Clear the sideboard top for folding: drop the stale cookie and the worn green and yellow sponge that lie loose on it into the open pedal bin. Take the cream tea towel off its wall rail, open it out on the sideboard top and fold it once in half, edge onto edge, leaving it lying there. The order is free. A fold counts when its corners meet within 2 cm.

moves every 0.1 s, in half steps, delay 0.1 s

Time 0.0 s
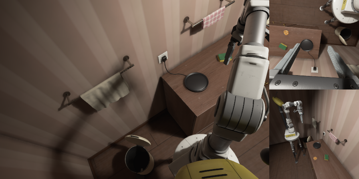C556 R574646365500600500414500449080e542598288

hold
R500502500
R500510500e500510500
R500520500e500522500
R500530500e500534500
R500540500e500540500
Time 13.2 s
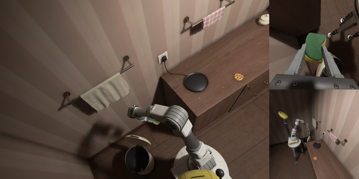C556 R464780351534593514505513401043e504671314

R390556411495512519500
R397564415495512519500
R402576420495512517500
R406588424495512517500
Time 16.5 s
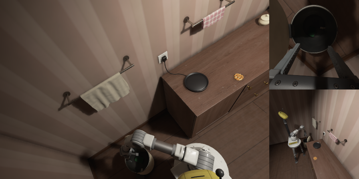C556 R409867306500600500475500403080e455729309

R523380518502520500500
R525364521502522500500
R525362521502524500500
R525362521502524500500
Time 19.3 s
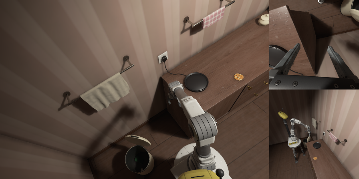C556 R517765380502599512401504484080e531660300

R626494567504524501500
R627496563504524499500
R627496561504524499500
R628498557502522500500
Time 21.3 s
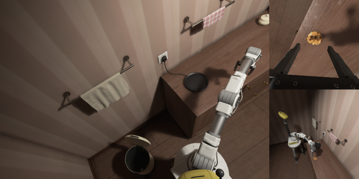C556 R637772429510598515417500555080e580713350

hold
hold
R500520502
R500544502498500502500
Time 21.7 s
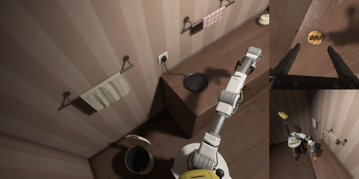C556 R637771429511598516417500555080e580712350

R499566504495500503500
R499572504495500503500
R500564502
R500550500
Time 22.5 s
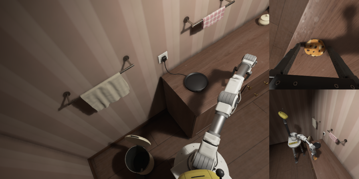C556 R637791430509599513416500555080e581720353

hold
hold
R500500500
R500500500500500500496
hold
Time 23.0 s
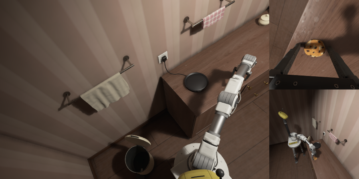C556 R637791430509599513416500555080e581720353

R500500500500500500496
R500500500500500500496
hold
R500500500500500500496
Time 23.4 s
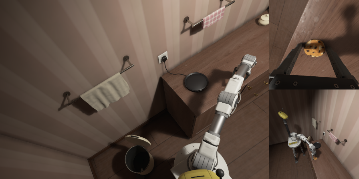C556 R637791430509599513416500555072e581720353

hold
R500500500500500500496
hold
R500500500500500500496
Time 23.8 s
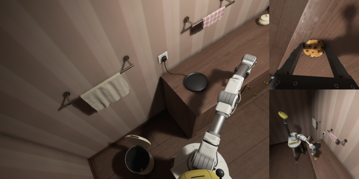C556 R637791430509599513416500555065e581720353

hold
R500502500500500500496
hold
R500506500500500500496
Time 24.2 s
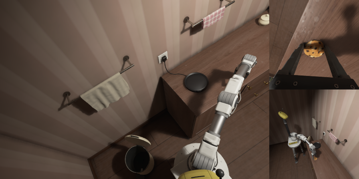C556 R637790430509599514416500555059e581720352

hold
R498508502498500502496
hold
R498508502500500500496
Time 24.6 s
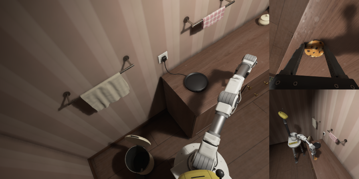C556 R637790430508599513416500555054e582720352

hold
hold
hold
hold
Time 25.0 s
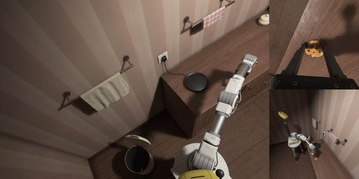C556 R637790430509599514417500555051e581719352

R500500500500500500500
hold
hold
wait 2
R500502500500500500530
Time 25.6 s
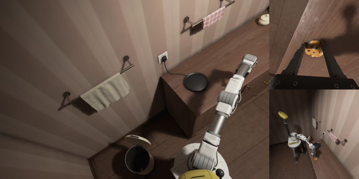C556 R637790430509599514417500555051e581719352

R500500500
R500498502
R501494504500500498500
R503496507
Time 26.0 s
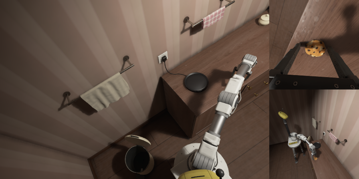C556 R637790430509599514417500555080e581719352

R503502507
R505508507
R503510505
R502512502
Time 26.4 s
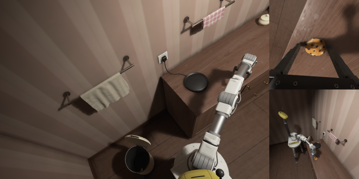C556 R638790431509599514417500555080e582723353

R500510500
R500510502
hold
R500502500
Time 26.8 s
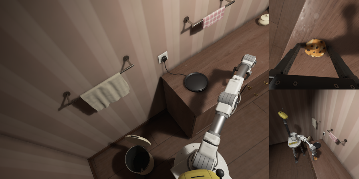C556 R638792431509599514417500555080e582724353

hold
hold
hold
R500500500500500500496
hold
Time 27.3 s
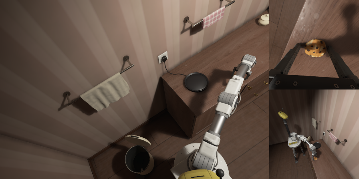C556 R638792431509599514417500555080e582723353

R500500500500500500496
hold
R500500500500500500496
hold
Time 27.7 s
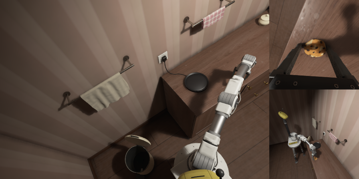C556 R638792431509599514417500555073e582723353

R500500500500500500496
hold
R500500500500500500496
hold
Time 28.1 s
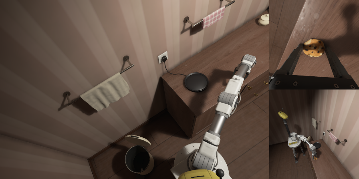C556 R638792431509599514417500555064e582723353

R500500500500500500496
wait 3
R493476495500494500500
R486448489500490500500
R467420478498482498500
R451414469496478499500
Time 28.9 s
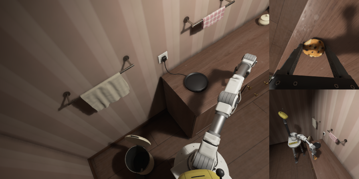C556 R636785430509598515414500551064e579713351

R426424459496476499500
R411448452496474499500
R397474449496476499500
R391492448498478500500
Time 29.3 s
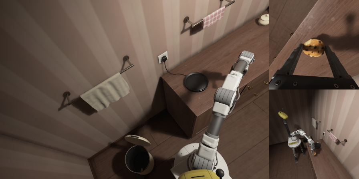C556 R623773423508599514407502537064e570695345

R389502448496478499500
R391504448496478499500
R391506448496480501500
R391506448496480501500
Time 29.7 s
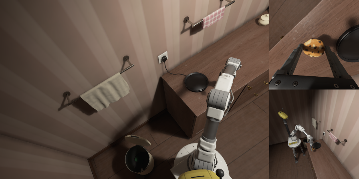C556 R598772411506599514402503520064e554676332

R389504448496478499500
R389504448496478499500
R389504448498478500500
R391506448498478500500
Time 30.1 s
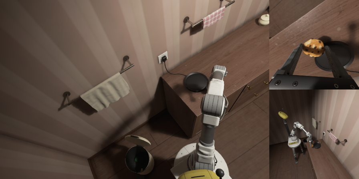C556 R579773402505599513400504507064e547670324

R391504448496478499500
R389504448496480499500
R391504450496480501500
R391506450498478502500
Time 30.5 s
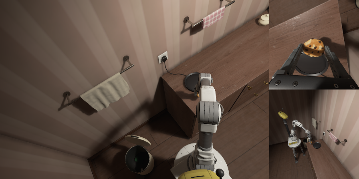C556 R554774390504599512401505491064e538663312

R391506450498478500500
R391504448498478500500
R391504448496478499500
R391504448496480499500
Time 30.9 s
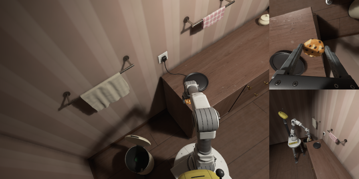C556 R532775380502599511403505475064e534661304

R389504448496480499500
R391504450498478500500
R393506449498478502500
R391506448498478502500
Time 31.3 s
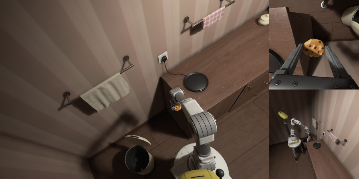C556 R510776370502600510408505461064e530660300

R391504448496478499500
R389504448496478499500
R391504448498480500500
R391506448498480502500
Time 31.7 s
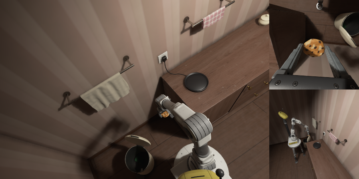C556 R490777361501600508414505449064e526660300

R391510448498478500500
R401514450496478499500
R435510466
R474506487500494502500
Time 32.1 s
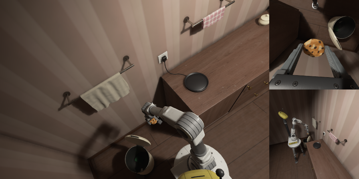C556 R467779349501600506423505436064e517662302

hold
hold
hold
hold
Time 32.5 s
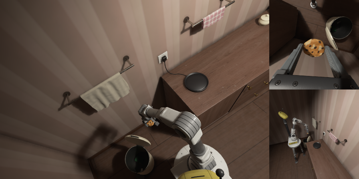C556 R466780349500600507424504435064e517662302

R461512479498492500500
R423528456498482500500
R401544442498476498500
R407550443498476500500
R412558444498476500500
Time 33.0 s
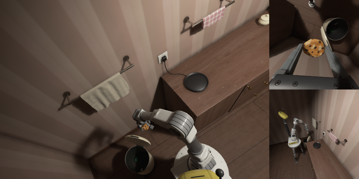C556 R453784342500600505431504428064e510666305

R417566443498476502500
R423574442498476500500
R429580445498478500500
R436586446498478500500
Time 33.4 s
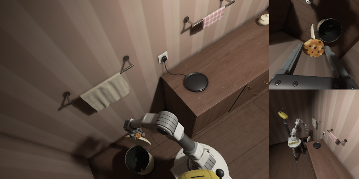C556 R436797331500600504444503417064e495674309

R440590447498478502500
R446592448498478502500
R446594448498478502500
R448594450498478500500
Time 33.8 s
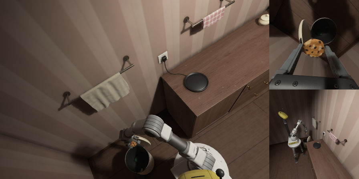C556 R423818318500600502459502409064e475690310

R452596451498478500500
R457600458498480500500
R464606465498482502500
R472610473
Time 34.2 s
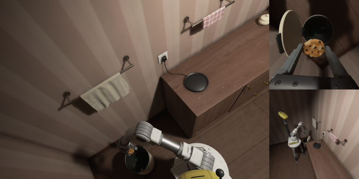C556 R414835310501600501472501404064e465703309

R481614480500496502500
R490618490
R495620495
R498618500
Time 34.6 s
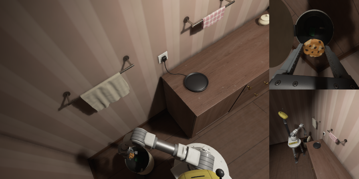C556 R410862306501600500477500403064e454728307

R500618500
R500618500
R500618500
R500610500
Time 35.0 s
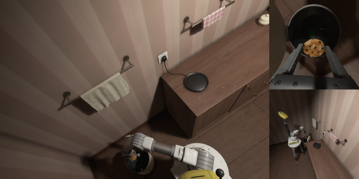C556 R410886305501600500477500403064e452751306

R500602500
R500596500
R500596500
R500598500
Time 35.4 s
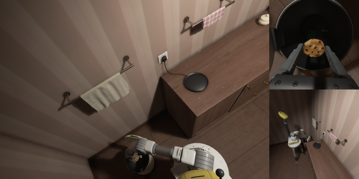C556 R410904305501600500477500403064e453767304

R498594498
R500576500
R502550502
R500524502e520542477
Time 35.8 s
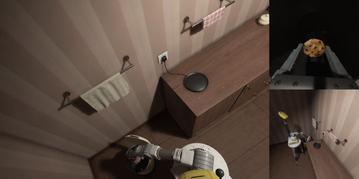C556 R410923305501600500477500403064e462791300

Re505518485
R496500499
hold
hold
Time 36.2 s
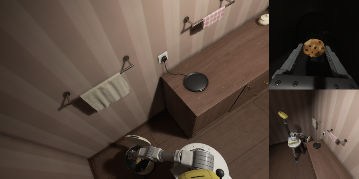C556 R410926305500600500477500403064e464797297

R500502500
R500512500e500512500
R500526500e498524500
R500540500e498540500
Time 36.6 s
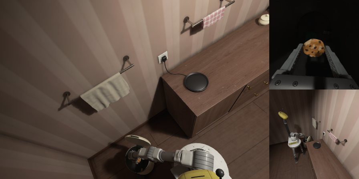C556 R410927305500600500477500403064e465798297

R498548500e505552497
R500556500e505554495
R500556500e503552496
R500552500e498546500
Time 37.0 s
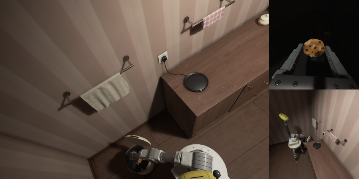C556 R410939305500600500477500403064e465811296

R498550500e500544502
R498550500e500546502
R498550500e500546502
R498548500e500546502
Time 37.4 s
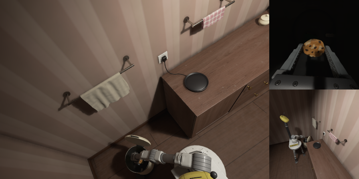C556 R410949305499600500477500403064e465820296

R498550500e500546500
R500550502e500546502
R500550500e500546502
R500544500e499546504
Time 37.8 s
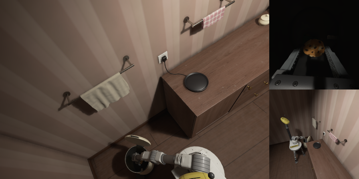C556 R410959305499600500477500403064e465830296

R498532500e493530507
R498518502e493514507
Re495504503
hold
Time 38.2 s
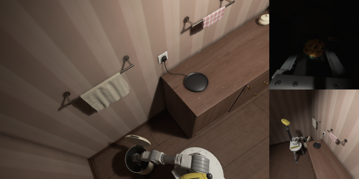C556 R410963305500600500477500403064e464834297

hold
R502502500500500500516
hold
R500500500
hold
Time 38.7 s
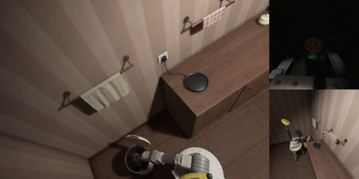C556 R410963305500600500477500403080e464834297

hold
hold
hold
R500494500e502496498
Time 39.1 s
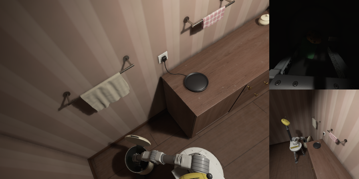C556 R410963305500600500477500403080e464834297

R500486500e502488498
R500474500e500476498
R502468500e500468500
R500456500e498456502
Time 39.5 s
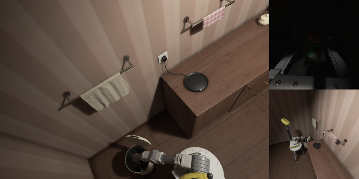C556 R410959305500600500477500403080e464830297

R500450500e495444503
R500440500e486430508
R502444500e489434506
R500450500e496448501
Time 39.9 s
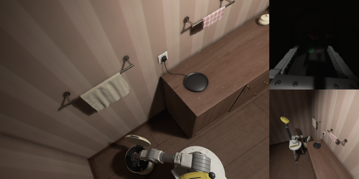C556 R410947305500600500477500403080e462817298

R502456498e502458498
R500454500e502458498
R500454500e502456500
R500454500e500454500
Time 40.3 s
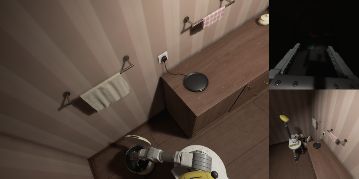C556 R410938305500600500477500403080e462808298

R500452500e498452502
R500454500e500456498
R500454500e502456498
R500454500e502456498
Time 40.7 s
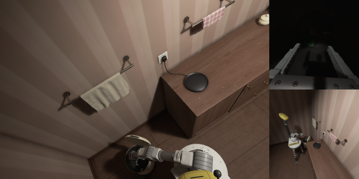C556 R410929305500600500477500403080e462798298

R500452500e500454500
R500450500e498450502
R500452500e500450502
R500454500e500456500
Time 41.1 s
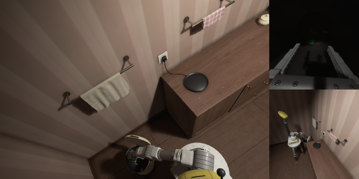C556 R410919305500600500477500403080e462788298

R502454500e500456498
R500454500e500456498
R500456500e502458500
R500454500e500454500
